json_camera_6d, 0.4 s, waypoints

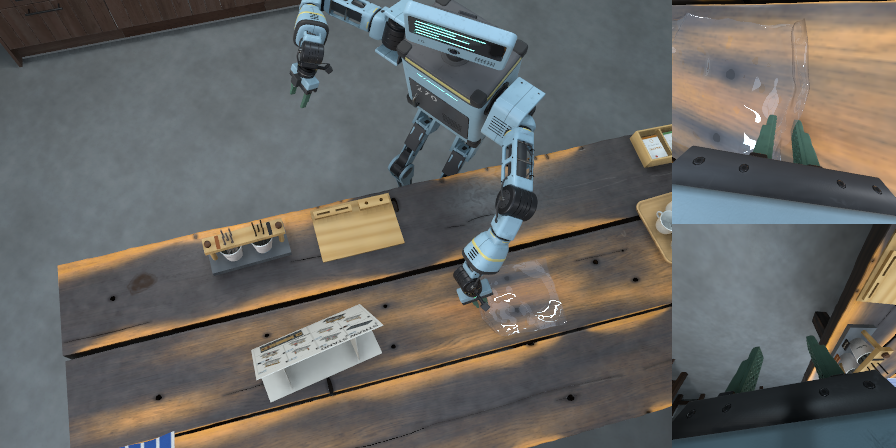R -137 -459 2025, -27 54 79, 55 76 -33, 61. L 524 284 2009, 43 49 76, -89 38 26, 22. Base. Camera 2741, 0 -40 -92
{"right": {"position": [-0.137, -0.459, 2.025], "rotation": [0.786, -0.348, 0.510, 0.553, 0.764, -0.333], "gripper": 0.061}, "left": {"position": [0.524, 0.284, 2.009], "rotation": [0.160, 0.784, -0.600, -0.889, 0.378, 0.257], "gripper": 0.022}, "base": [0.000, 0.000, 0.000]}

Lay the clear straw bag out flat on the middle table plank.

{"right": {"position": [-0.137, -0.458, 2.025], "rotation": [0.787, -0.348, 0.510, 0.553, 0.764, -0.333], "gripper": 0.061}, "left": {"position": [0.498, 0.278, 1.979], "rotation": [0.160, 0.784, -0.600, -0.889, 0.379, 0.256], "gripper": 0.022}, "base": [0.000, 0.000, 0.000]}
